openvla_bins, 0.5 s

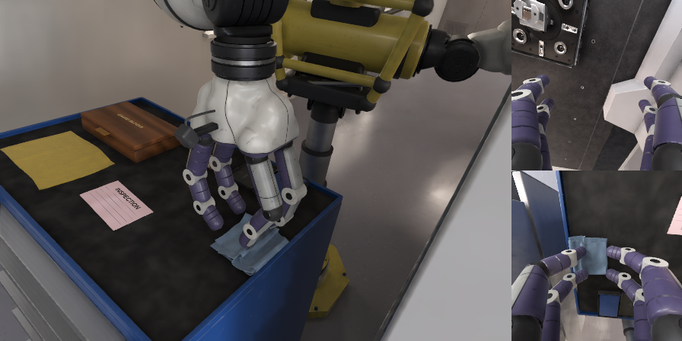R -22 78 567, -2 87 49, -78 -32 53, 42, tips 29 -34 234, 29 33 234, -29 34 235, -29 -33 235. L 868 99 540, -10 84 54, -91 -30 29, 202, tips 29 117 235, 29 -117 234, -29 -117 234, -29 117 234. Camera 417, 10 -84 -54

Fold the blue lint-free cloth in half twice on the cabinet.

135 130 124 137 121 136 62 128 126 128 128 130 128 128 129 128 128 126 128 128 128 128 128 128 128 255 128 128 128 128 128 128 128 128 128 128 128 128
